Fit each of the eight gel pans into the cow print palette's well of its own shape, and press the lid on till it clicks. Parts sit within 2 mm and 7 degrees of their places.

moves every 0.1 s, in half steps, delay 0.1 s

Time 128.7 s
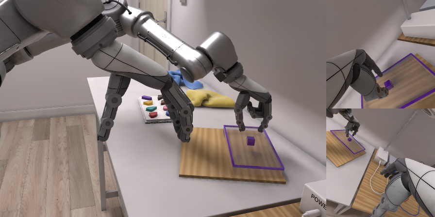C521 R492553361500600501599500512104t509490633i525612635m507613635r489613631e426536286 L563588441502600500401502510018t515474635i516425636m507453580r489457571e464521496

hold
hold
L498510500
L498522500
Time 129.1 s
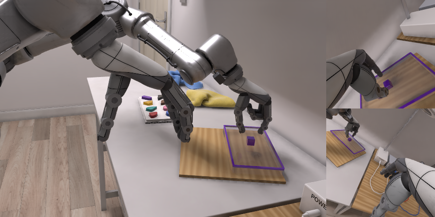C521 R492553361500600501599500512104t509490633i525612635m507613635r489613631e426536286 L564589441503600500401503510018t515474635i516425636m507453580r489457571e464522496

L498526500
L498524502
L498518502
L498512502498498498500
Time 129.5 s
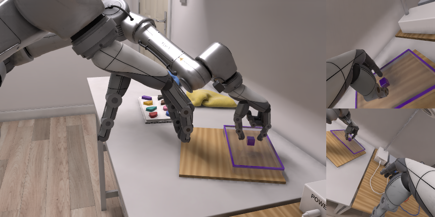C521 R492553361500600501599500512104t509490633i525612635m507613635r489613631e426536286 L564595441503600500401503510018t515474635i516425636m507453580r489457571e465524496

L498504500
hold
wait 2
Lt501495500i500505500
Lt501494500i500506500
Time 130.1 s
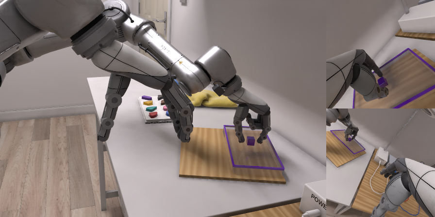C521 R492553361500600501599500512104t509490633i525612635m507613635r489613631e426536286 L564596441504600499401504509018t515474635i516425636m507453580r489457571e465525496

Lt501494500i500507500
Lt501495500i501507500
Lt501495500i501507500
Lt500498500
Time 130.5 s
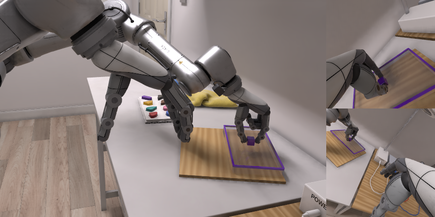C521 R492553361500600501599500512104t509490633i525612635m507613635r489613631e426536286 L564596441504600499401504509008t516467635i517432636m507453580r489457571e465525496

L498492502t501493498i501509497r500500499
L496484502t501485495i502515494m500500497r500500497
L487470513t502479492i503520491
L473460530500498500500t502479493i503519493m500500496r500500497e486464527
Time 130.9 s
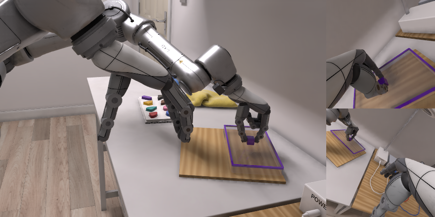C521 R492553361500600501599500512104t509490633i525612635m507613635r489613631e426536286 L564595441504600499401504509006t516467635i517435636m507453579r489457570e465525496

L456460553500496500500t502479493i503520493m500500497r500500497e476452550
L438472575500492500500t502479493m500500497r500500497e466452575
L426486592500492502500t502479493m500500497r500500497e458458593
L422494598500492502500t502479493m500500497r500499497e452464596
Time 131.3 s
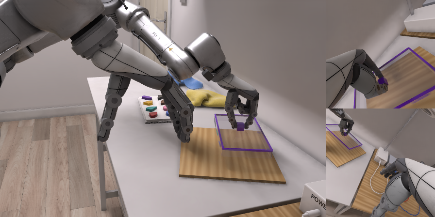C521 R492553361500600501599500513104t509490633i525612635m507613635r489613631e426536286 L556588450504600500400504506006t516466634i517435636m507452575r489457566e459515507

L420498596500492502500t502479493m500500497r500499497e450474594
L420500594500490502500t502479493m500500497r500499497e447482588
L422500592500490502500t502479493m500500497e445486584
L420500592500490502500t502479493m500500497r500499498e441488581
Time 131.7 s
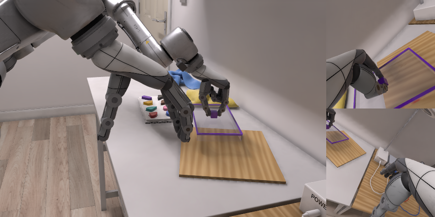C521 R492553361500600501599500513104t509490633i525612635m507613635r489613631e425536286 L540588470505600500400505500006t516466634i517435636m507452571r489456563e448508528

L422498592500492502500t502479493m500499497e435490579
L424498594500492502500t502479493r500498499e432496575
L424500596500490502500t502479493e428500572
L422500594500490502500t502479493
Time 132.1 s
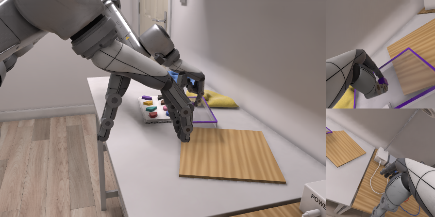C521 R492553361500600501599500513104t509490633i525612635m507613635r489613631e425536286 L525588489505600500400505493006t516466634i517435636m507451568r489455561e434506546

L422502592500492504500t502479493
L424502592502492504500t502479493
L431502585502492502500t502479493
L440504569500492502500t502479493e432512541
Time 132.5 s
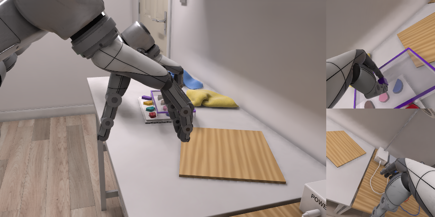C521 R492553361500600501599500513104t509490633i525612635m507613635r489613631e425536286 L510588508504600500401504487006t516466634i517435636m507451568r489453561e417508561

L456508551500494502500t502479493e452508526
L471510532t502479493
L485512515t502479493
L494516505t502479493
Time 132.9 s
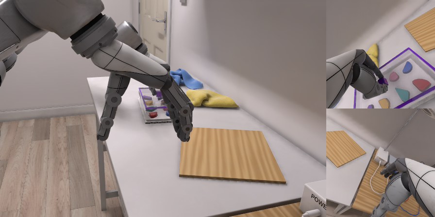C521 R492553361500600501599500512104t509490633i525612635m507613635r489613631e426536286 L500590519504600500402504483006t516466634i517435636m507451568r489453561e405511568

L498512502t502479493
Lt502479493
L498498500t502479493
Lt502479493
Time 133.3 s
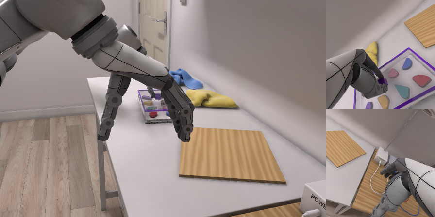C521 R492553361500600501599500512104t509490633i525612635m507613635r489613631e426536286 L500592520504600500402504483006t516466634i517435636m507451568r489453561e405512569

Lt502479493
Lt502479493
Lt502479493
L498498500t502479493
L498498498t502479493
Lt502479493
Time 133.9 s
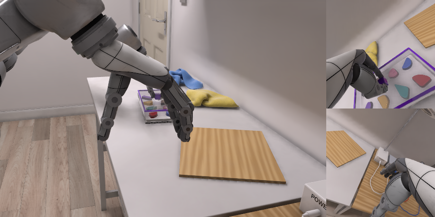C521 R492553361500600501599500512104t509490633i525612635m507613635r489613631e426536286 L500593520504600500402504483006t516466634i517435636m507451568r489453561e405512569

Lt502479493
Lt502479493
Lt502479493
L500500502502498500500t502479493
L500504502504498500500t502479493
L500506500t502479493
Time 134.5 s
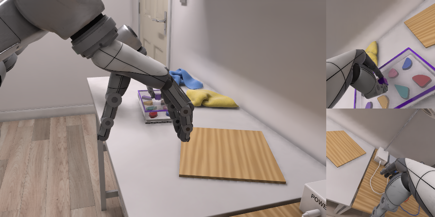C521 R492553361500600501599500512104t509490633i525612635m507613635r489613631e426536286 L500593520503600501402504482006t516466634i517435636m507451568r489453561e406512568

L500506500502500500500t502479493
L500506500t502479493
L498506500t502479493
L498506502t502479493
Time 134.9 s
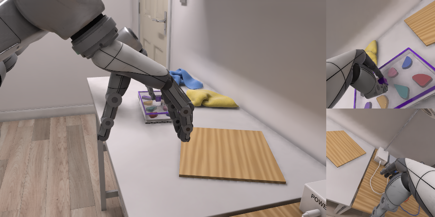C521 R492553361500600501599500512104t509490633i525612635m507613635r489613631e426536286 L500595520503600502402504482006t516466634i517435636m507451568r489453561e407513568

L498506502t502479493
L498504502t502479493
L498504500t502479493
Lt502479493
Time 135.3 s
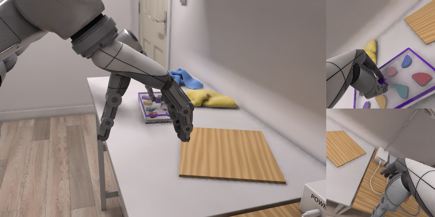C521 R492553361500600501599500512104t509490633i525612635m507613635r489613631e426536286 L500596520503600502402504482006t516466634i517435636m507451568r489453561e408514568

Lt502479493
Lt502479493
Lt502479493
Lt502479493
L500506500t502479493
L500510502t502479493
L500512502t502479493
L500516502t502479493
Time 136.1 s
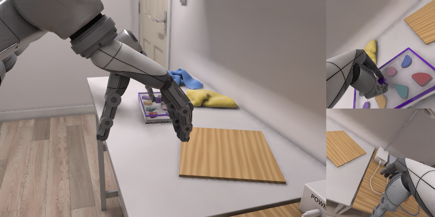C521 R492552361500600501599500512104t509490633i525612635m507613635r489613631e426536286 L500596520504600502402504482006t516466634i517436636m507451568r489453561e408514568

L500518502t502479493
L498520502t502479493
L498520502t502479493
L498522502t502479493
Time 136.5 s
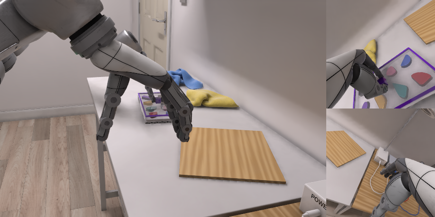C521 R492553361500600501599500513104t509490633i525612635m507613635r489613631e426536286 L500597520504600502402504482006t516466634i517436635m507451568r489453561e409514568

Lt502479493
Lt502479493
Lt502479493
Lt502479493
Lt502479493
L498514502t502479494
L498508502t502479494
L498502502t502479493
L498498502t502478493
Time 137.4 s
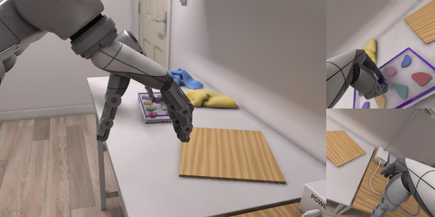C521 R492553361500600501599500512104t509490633i525612635m507613635r489613631e426536286 L500597520504600502402504482006t516467634i517436635m507451568r489453561e409514568

L498496500t502478493
L498494500t502478493
L498494500t502478493
L498494500t502479493
Lt502479493
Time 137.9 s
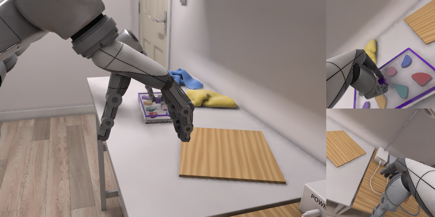C521 R492553361500600501599500512104t509490633i525612635m507613635r489613631e426536286 L500596520503600502402503482007t516466634i517436636m508451568r489453561e408514568

Lt502479493
Lt502479493
Lt502479493
Lt502479493
Lt502479493
L498496500t502479493
Lt502479493
Lt502479493
Lt502479493i504520492
L498498500t502482495i503517494
Lt501492498i501507498
L500496500t500501500i499500500
Li500499500
Li500499500
Lt500500499i500499500
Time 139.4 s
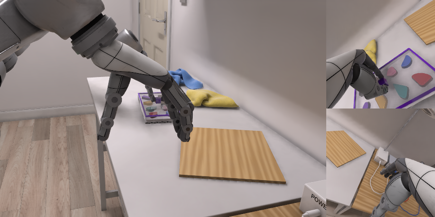C521 R492553361500600501599500512104t509490633i525612635m507613635r489613631e426536286 L501596520503600502402504482010t515469635i517435636m507451568r489453561e408514568

Lt500501500i499498500
Lt499505500i499493500m500500502r500501502
Lt499509500i500490500m500501505r500501505
Lt499510500i500488500m500503506r500503507
Lt498510500i500489500m499500506r500502507
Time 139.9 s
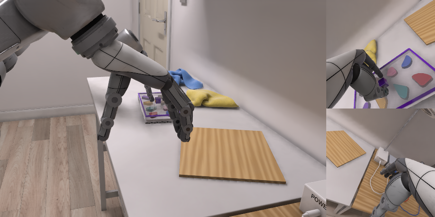C521 R492553361500600501599500512104t509490633i525612635m507613635r489613631e426536286 L501596520503600502402504482020t514475634i516426636m508452571r489455564e408514568

Li500491500m499500507r500501505
Lt500503500m499500506r500500503
Lr500500502
Lm500500502
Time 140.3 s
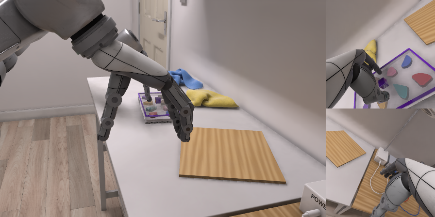C521 R492553361500600501599500512104t509490633i525612635m507613635r489613631e426536286 L501596520503600502402504482032t513483634i516416636m506453579r489456570e408514568

hold
hold
hold
L498500500
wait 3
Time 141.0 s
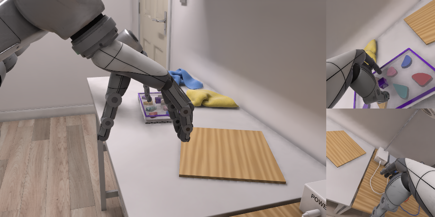C521 R492553361500600501599500512104t509490633i525612635m507613635r489613631e426536286 L501596520503600502402504482032t513483634i516416636m507453580r489456571e408514568

L498496500
L496488500
L496478502
L496462506
L493448511
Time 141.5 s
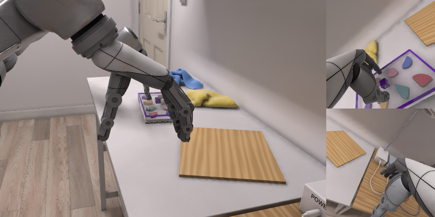C521 R492553361500600501599500512104t509490633i525612635m507613635r489613631e426536286 L500594520503600502402504482032t513483634i516416636m507453580r489456571e407513568

L486436527
L476430548500500502500
L468434570
L463444585e422506520
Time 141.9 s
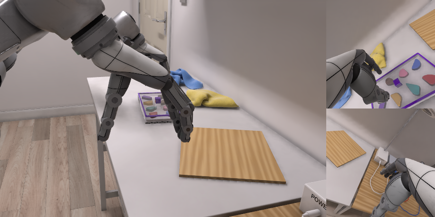C521 R492553361500600501599500513104t509490633i525612635m507613635r489613631e426536286 L497580528503600502402503482032t513483634i517416636m507453580r489456571e398511571

L460458593498500502500
L458468595498500504500
L458478595
L459484589500498504500
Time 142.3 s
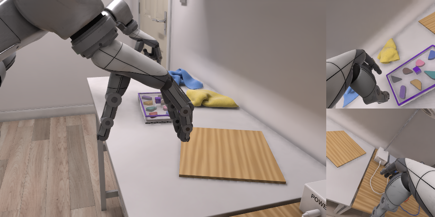C521 R492553361500600501599500512104t509490633i525612635m507613635r489613631e426536286 L489572547501600500402501483032t513483634i517416636m507453580r489456571e381515576

L464490571
L474494552
L486496527
hold
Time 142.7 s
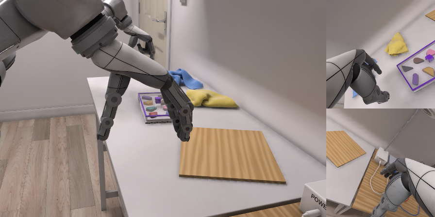C521 R492552361500600501599500512104t509490633i525612635m507613635r489613631e426536286 L483571561500600500402500482032t513483634i516416636m507453580r489456571e371521578

L498498500
hold
hold
hold
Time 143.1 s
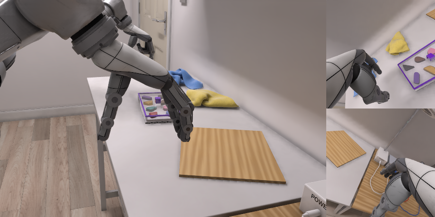C521 R492553361500600501599500512104t509490633i525612635m507613635r489613631e426536286 L483571561500600500402500482032t513483634i516416636m507453580r489456571e370521578

hold
hold
hold
hold
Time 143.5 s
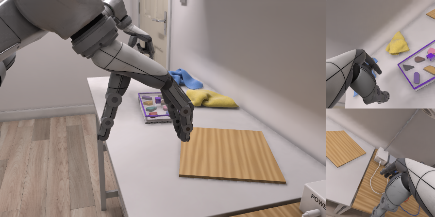C521 R492553361500600501599500512104t509490633i525612635m507613635r489613631e426536286 L483571561500600500402500482032t513483634i517416636m507453580r489456571e370521578

hold
hold
hold
hold
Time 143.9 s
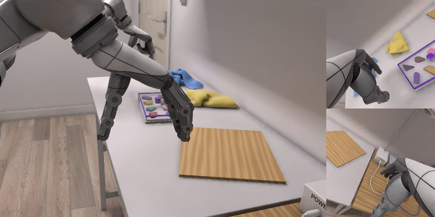C521 R492553361500600501599500512104t509490633i525612635m507613635r489613631e426536286 L483571561500600500402500482032t513483634i517416636m507453580r489456571e370521578

done
